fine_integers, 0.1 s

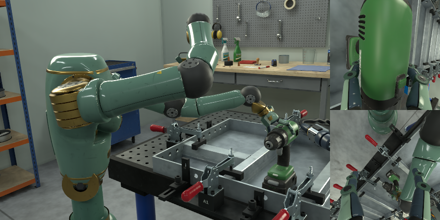R 358 17 382, 0 0 -100, 0 100 0, 83, tips 0 -50 96, 0 49 97. L 639 67 192, 62 -14 -77, 58 -58 57, 58, tips 0 31 98, 0 -38 100. Camera 190 -896 564, 7 96 -26, 100 -8 -5
35756,1713,38163,18,-31401,38,8320,0,-4950,9645,0,4898,9687,63895,6703,19161,23630,11359,7385,5826,0,3100,9792,0,-3816,9969

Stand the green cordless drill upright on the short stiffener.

35758,1703,38165,17,-31410,31,8320,0,-4950,9645,0,4898,9687,63946,6677,19731,23603,11334,7413,4326,0,-555,8394,0,2273,7273
